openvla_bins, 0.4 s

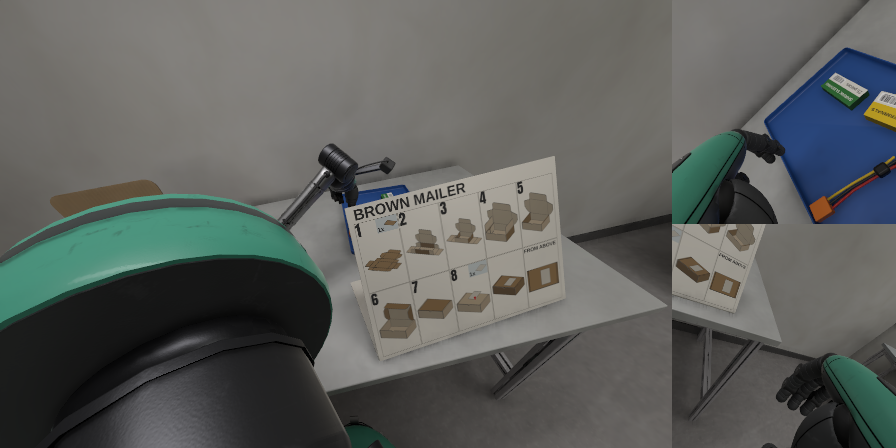R 485 266 106, 18 65 74, 35 -75 57, 42, tips 15 18 124, 21 75 125, 4 75 125, -12 76 122, -28 78 109. L 45 -40 649, 13 77 63, -1 64 -77, 96, tips 15 12 123, 24 -106 124, 6 -106 125, -10 -40 67, -21 -39 60. Base. Head 57 34. Camera 1285, -12 -77 -63

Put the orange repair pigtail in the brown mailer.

128 128 128 128 128 128 112 128 128 128 128 128 128 128 128 128 128 128 128 128 128 128 134 155 156 127 124 125 165 128 114 129 128 142 129 128 142 128 128 128 128 128 128 128 128 128 128 128 128
